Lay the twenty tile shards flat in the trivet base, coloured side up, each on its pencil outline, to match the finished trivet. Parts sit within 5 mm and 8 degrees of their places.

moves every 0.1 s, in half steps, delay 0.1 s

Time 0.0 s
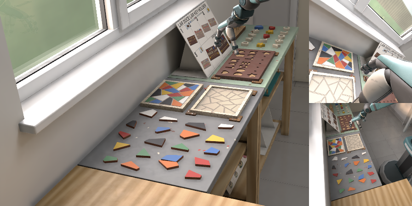C527 R555653668500600500449500586096t515488623i521606624m504606625e616565576

hold
Rm500498500
Ri498500500m500481499
Ri496500500m500456485
Ri495500500m501444462
Ri496500500m502457456
Rm502480467
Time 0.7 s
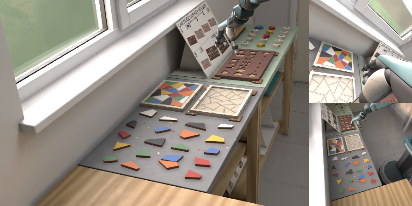C527 R555653668500600500449500586077t515488623i517605624m505554601e616565576

hold
Rm501498493
Rm500500495
R497500497 B500500499
R495500497 B500500497
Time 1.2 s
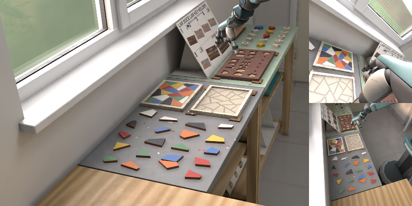C527 R555653667500600500449500586071t515488623i516605624m506543575e616565576

R493500495500498500500 B500500493
R492500494 B500500489
R488500492500498500500 B500500486
R481500487500496500500 B500500484
R477500483500494500500 B500500481
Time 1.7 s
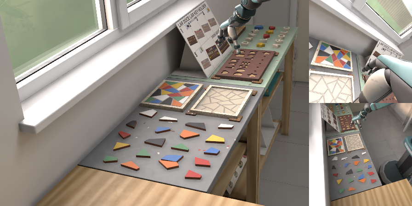C527 R557653669500600499450500587072t515488623i516605624m506544574e616565576

R472500480500494500500 B500500480
R468500478500494500500 B500500479
R462500475500492500500 B500500478
R461500473500492500500 B500500477
R461500473500492500500 B500500478
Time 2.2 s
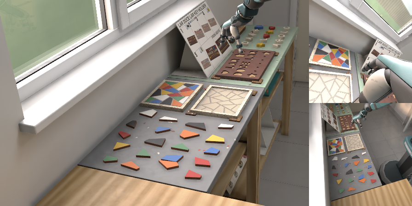C527 R560653671500600500451500587072t515488623i516605624m506544574e618565578

R459500472500492500500 B500500480
R458498470500492500500 B500500482
R461498473500492500500 B500500483
R463500476500494500500 B500500485
R469500479498494501500 B500500489
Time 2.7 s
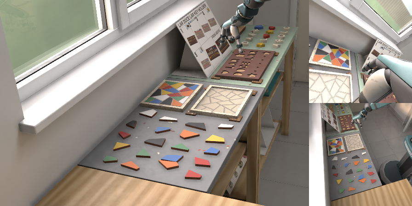C527 R560653671500600499451500587072t515488623i516605624m506544574e618565578

R472500480500494500500 B500500492
R476500484
R481500487500498500500
R485500489500498500500
R491500492500498500500
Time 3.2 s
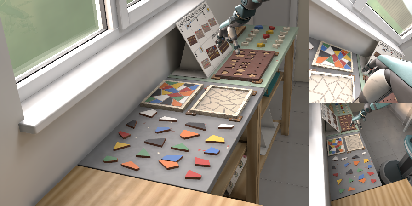C527 R556654668499600499449500586072t515488623i516605624m506544574e617565578

R493498495
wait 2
R500500500
hold
R501500502
hold
R500500500 B500500498
R499500498 B500500490
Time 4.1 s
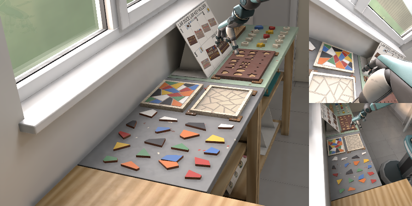C527 R555653668499600499448500586072t515488623i516605624m506544574e617565577

B500500476
R501500502 B500500462
B500500451
R501500502 B500500441
B500500433
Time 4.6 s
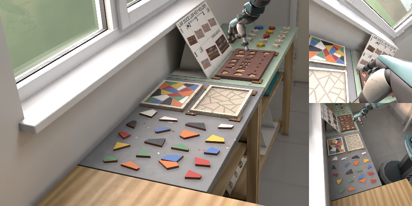C527 R570653677499600499458500591072t515488623i516605624m506544574e622565581

R503500500 B500500428
B500500427
B500500427
B500500430
B500500436
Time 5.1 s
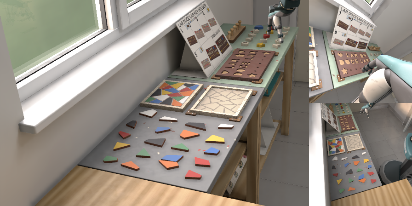C527 R612653694499600499483500599072t515488623i516605624m506544574e637565587

B500500445
B500500456
R498500501 B500500468
R497500500 B500500482
B502500494
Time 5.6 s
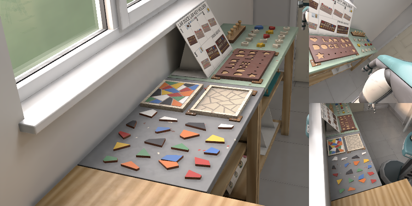C527 R644653699499600500502500600072t515488623i516605624m506544574e648565589

R499498498 B511500500
B525500501
B539500501
B549500501
R500502503 B556500501
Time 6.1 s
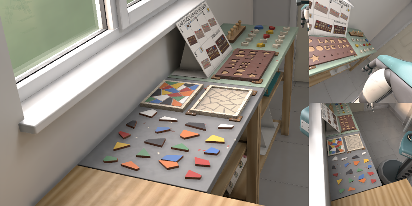C527 R643653708499600500503500600072t515488623i516605624m506544574e645565598

B559500500
B558500500
B551500500
B542500501
B530500501
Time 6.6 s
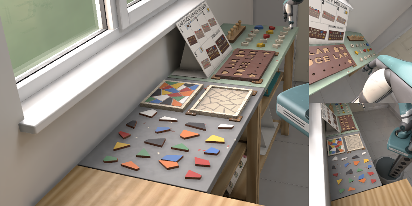C527 R632654737499600499503501600072t515488623i516605624m506544574e635565627

B516500500
hold
hold
hold
hold
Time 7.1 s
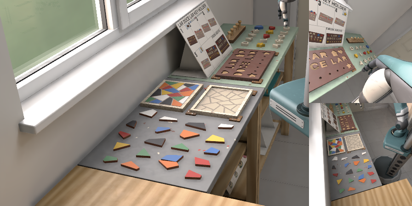C527 R629653744499600500503500600072t515488623i516605624m506544574e632565635

R500498500
R502490499e500492500
R500478500e500478500
R500464500e500464500
R500452500e500458497
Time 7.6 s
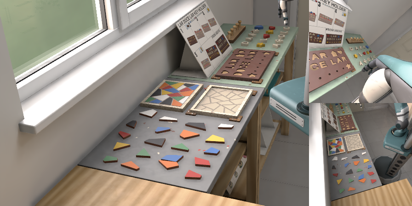C527 R629651744499600500503500600072t515488623i516605624m506544574e632563635

R500450500e500458497
R500456500e500460500
R500460500e500460500
R500462500e500460500
R500460500e500460500
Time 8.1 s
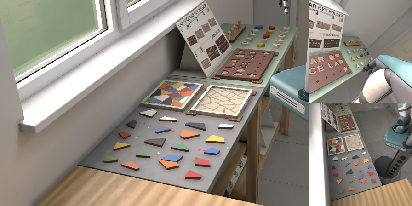C527 R629638744499600500503500600072t515488623i516605624m506544574e632551634

R500460500e500460500
R500462500e500460500
R500460500e500460500
R500462500e500460500
R500470500e500462503
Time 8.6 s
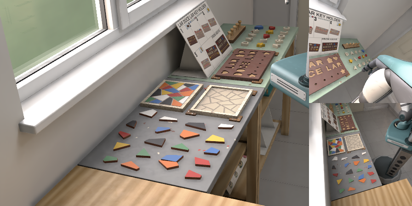C527 R629627744499600500503500600072t515488623i516605624m506544574e632540634

R500484500e500474506
hold
hold
hold
hold
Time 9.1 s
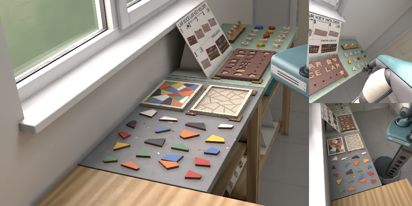C527 R629624744499600499503501600072t515488623i516605624m506544574e632535635

R499500498t500501501i500498501
R488508492500498500500t500512501i500483501
R473516484500496500500t500513501i500484501
R456526474500492500500t500513501i500487500
R443536465500490500500t500508500i500496500
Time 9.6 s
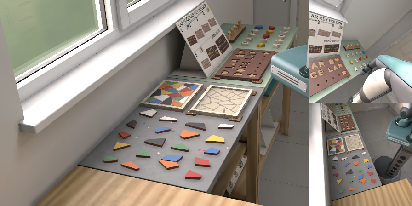C527 R625626742499600500501500600053t515499626i516590625m506544574e631534634

R434544457500490503500t500505498i500495500
R427546455500488503500t500498499i500497500
R424546452498486501500t500508501i500487500m500500499
R423548451498486501500t500505500i500499500m500499500
R423548448500486503500t500513500i500490500m500500499
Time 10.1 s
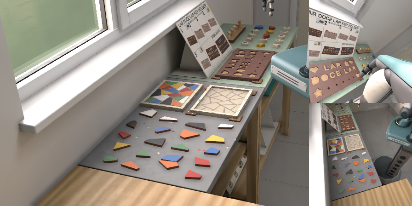C527 R607638730498600499489501599041t515506625i516581625m506544574e626533632

R423548445500486503500t500502499i500505500m500500501
R425548444500484503500t500499500
R426548442498484501500
R428548438498484501500
R431546433500486503500
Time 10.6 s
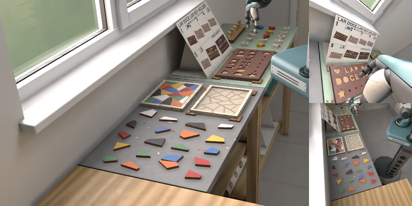C527 R587651715496600498475501597039t515510625i516584626m506544575e619534632

R433544429500486503500
R437542427498484501500
R439542426497484503500
R440544425498484504500
R443542422498484504500
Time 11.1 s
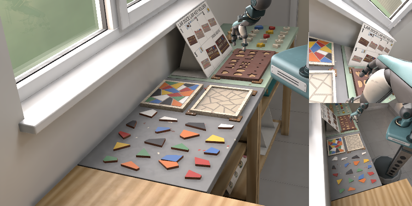C527 R571664696495600497461501592039t515509625i516584625m506544575e611536631

R445540421497484503500
R448538428497484503500
R452534436500486503500
R464526446498488501500
R474518461498492501500
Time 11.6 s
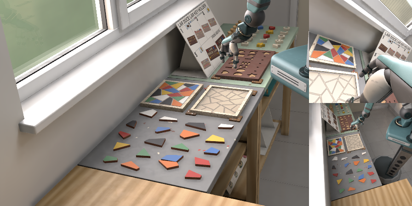C527 R558674677493600495448501586039t515509625i516584625m506544575e600539631

R484510479498496501500
R493502492
hold
hold
hold
hold
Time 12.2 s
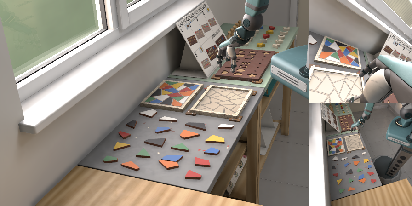C527 R555675673493600494446501584039t515509625i516584625m506544575e597541631

R497504487
R492508470500498503500
R489512454498496504500
R486516441497496505500
R482522428495494507500
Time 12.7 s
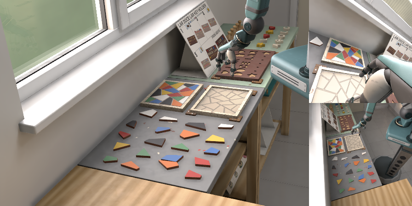C527 R553677666491599493444501583039t515509625i516584625m506544575e595541630

R479524418497492508500
R479522415497490508500
R478522413494490508500
R475524413494490508500
R475526413494488508500
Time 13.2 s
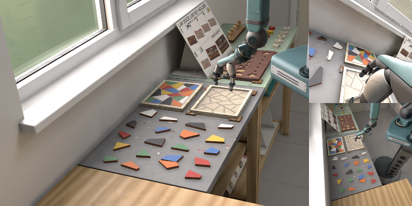C527 R548684644484598488438500578039t515509625i516584625m506544575e586545626

R476524415492488507500
R478522416492488507500
R482520421492488507500
R484518432494488505500
R485514446495492504500
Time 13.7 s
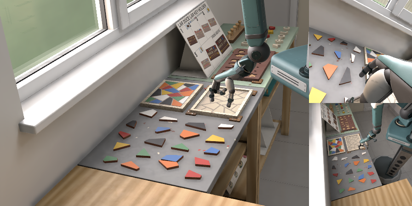C527 R543690623481596480429500571039t515509625i516584625m506544575e573552618

R489510459495494504500
R493504477
hold
hold
hold
R497504487498498501500t500502500i500497500m500500499
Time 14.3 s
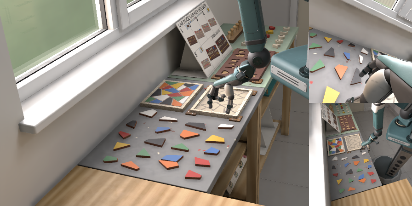C527 R541691616479595477427500568039t515509625i516584625m506544575e568555613

R493508474495498504500t500507500i500493500m500500498
R491510468497496505500t500502500i500498500m500500499
R493508480t500499500i500502500
R498504491498500501500m500500501
hold
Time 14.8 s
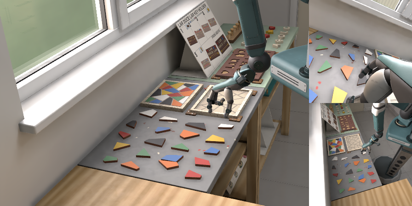C527 R539693611477594475425499566035t515513625i516581626m506544573e565558610

hold
hold
R500494500
R500484500e500484500
R500468500e498470501
R500456500e500456500
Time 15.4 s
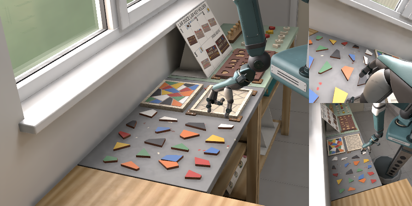C527 R539692610477594474425500567038t515510625i516583626m506544574e565556610

R500448500e509446498
R500452500e506452498
R500458500e500458500
R500458500e500460500
R500460500e500460500
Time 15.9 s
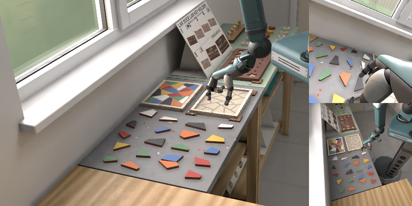C527 R539679610477594474425500567038t515510625i516583626m506544574e566543610

R500462500e498464501
R500472500e490472504
R500486500e490488504
hold
hold
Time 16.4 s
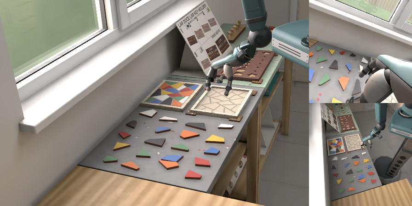C527 R539671610477594474425500567038t515510625i516583626m506544574e565535610

hold
hold
R494512500
R487526498498500501500
R481542493
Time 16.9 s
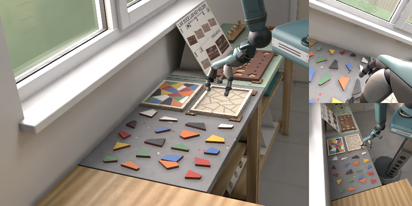C527 R538672610477594474425500566038t515510625i516583626m506544574e564536610

R475554490497498503500
R471566485497498505500
R470574478497498505500
R476576466492498507500
R485572452491498508500
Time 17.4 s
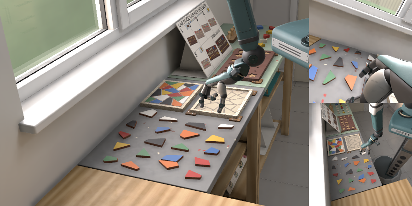C527 R531688607475592471424499565038t515510625i516583626m506544574e554554609

R494564441489496509500
R502554435488496510500
R507544435488496510500
R508534442488494508500
R507524457491496505500
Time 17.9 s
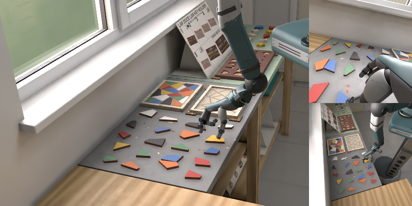C527 R530704591468587461422500563038t515510625i516583626m506544574e547576598

R505516469493496504500
R504510483497498503500
hold
hold
hold
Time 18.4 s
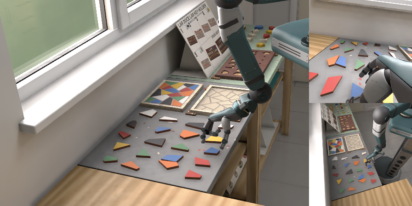C527 R531708584467584457421500561038t515510625i516583626m506544574e546582592

R500500500
R500504500
R501508502
R501510502
R501508502
R501508502
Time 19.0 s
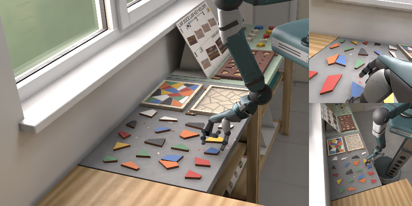C527 R531710584467584457421500561038t515510625i516583626m506544574e546584592

R501508502
R501508502500500497500
R501508502
R501508502
R501508502
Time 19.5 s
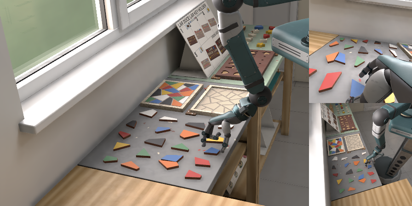C527 R531712584468584457421501561038t515510625i516583626m506544574e546585592

hold
R500502500
R500502500
R500504500
hold
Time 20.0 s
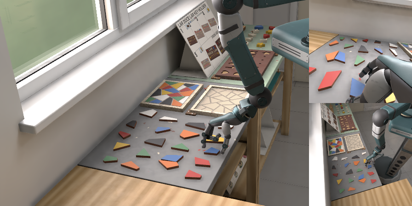C527 R531713584468584457421501561038t515510625i516583626m506544574e546587592

R502504499
hold
R501502502
R501502502
R500504500
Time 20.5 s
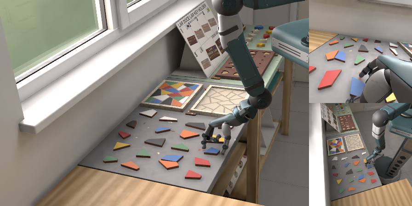C527 R531714584468584457421501561038t515510625i516583626m506544574e546588592

hold
R500502500
R500502500
R500502500
R500502500
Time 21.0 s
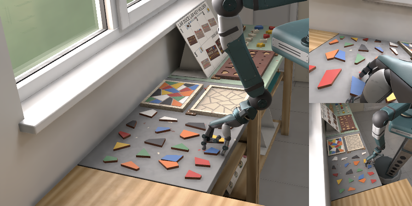C527 R531715584468584457421501561038t515510625i516583626m506544574e546589592

R500504500
hold
R500500500
Ri499500500
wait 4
R501500502
R501498502t499504500i500495500
hold
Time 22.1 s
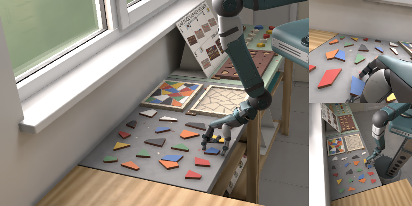C527 R531715584468584457421501561038t515510625i515583625m506544574e546589592

Rt500504500
Rt500503500i500495500
Rt500504500i500495500
Ri500495500
Rt500504500i500494500
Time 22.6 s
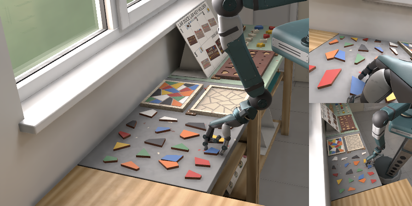C527 R531715584468584457421501561029t515516625i515575626m506544574e546589592

Rt500505500i500494500
R500500500i500494500
Rt500505500i500497500
Rt500503499i500496499m500500499
Rt500504499i500495499m500500497
hold
Rm500500497
R500500500i501496499m500500497
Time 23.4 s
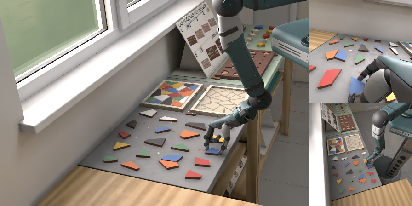C527 R531715584468584457421501561023t515519624i515570626m506544571e546589592

hold
R500500500504496499500
R499500498507492496500t500503500i500497500
R499498498512488495500
R499498498515484493500
R497500497516482491500
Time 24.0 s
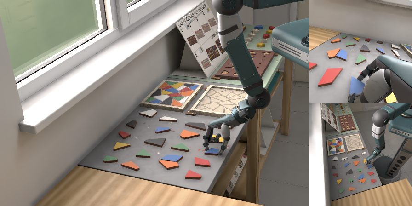C527 R531715584472587460418499557023t515519625i515570626m506544569e546587592

R497500497516482491500m500500501
R499500498518480493500
R499500498518478493500
R497500497518478493500
R497500497518478493500t497502499
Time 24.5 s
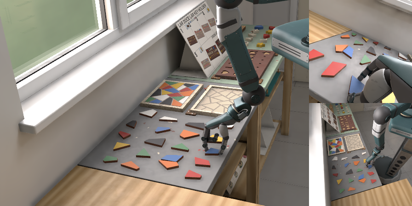C527 R531715584485594471409498541023t517519625i515571626m506544570e546581591

R497500497517478496500
R499500498516480497500
R499502498513482497500
R499500496513482497500
R500500497511484498500
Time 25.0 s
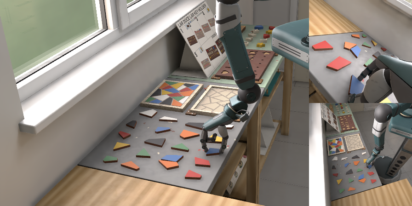C527 R531715584494598483402498522023t515519624i515570626m506544570e546578590

R499500498510486499500
R499500498507492499500
hold
R500500500500500500500
hold
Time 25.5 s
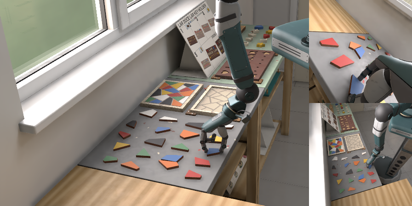C527 R531715583497599490401498512023t514519624i515570626m506544570e546577589

hold
Rt501504500i501496499
Rt501505500i501495499m500500499
hold
hold
R500496500
